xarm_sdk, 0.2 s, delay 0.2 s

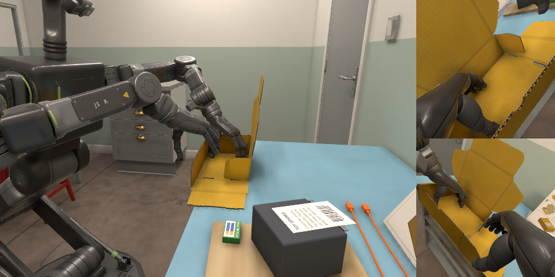R 523 -36 105, 0 27 -96, 83 54 15, 69, tips 15 5 124, 22 89 125, 4 89 125, -13 90 122, -27 91 108. L 546 171 17, 0 -10 -99, -98 19 -2, 83, tips 15 2 125, 21 -96 126, 4 -96 125, -13 -97 121, -27 -96 107. Base. Camera 797 -708 356, -32 90 -29, 94 34 0
right.set_servo_cartesian([523.3, -35.9, 104.9, 171.1, -13.1, 124.9])
right.set_gripper_position(615)
right.move_thumb(14.7, 4.7, 124.5)
right.move_index(21.5, 89.3, 125.3)
right.move_middle(3.8, 89.0, 125.1)
right.move_ring(-12.6, 89.8, 121.7)
right.move_little(-27.5, 91.5, 108.4)
left.set_servo_cartesian([546.0, 171.3, 17.3, -178.6, -5.6, -101.1])
left.set_gripper_position(738)
left.move_thumb(14.9, 2.4, 124.5)
left.move_index(21.3, -95.9, 125.5)
left.move_middle(4.2, -96.1, 125.1)
left.move_ring(-12.9, -96.6, 121.5)
left.move_little(-27.3, -96.1, 106.5)
base.move(0.0, 0.0, 0.0)

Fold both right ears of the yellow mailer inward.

right.set_servo_cartesian([526.3, -34.0, 93.5, 168.4, -13.0, 125.5])
right.set_gripper_position(618)
right.move_thumb(14.8, 4.4, 124.5)
right.move_index(21.5, 89.5, 125.3)
right.move_middle(3.9, 89.2, 125.1)
right.move_ring(-12.6, 90.0, 121.7)
right.move_little(-27.6, 91.2, 108.6)
left.set_servo_cartesian([543.2, 170.9, 1.4, -180.2, -6.2, -101.0])
left.set_gripper_position(758)
left.move_thumb(19.7, -0.6, 125.3)
left.move_index(21.3, -96.0, 125.5)
left.move_middle(4.2, -107.1, 126.1)
left.move_ring(-12.9, -96.8, 121.4)
left.move_little(-27.4, -97.2, 106.4)
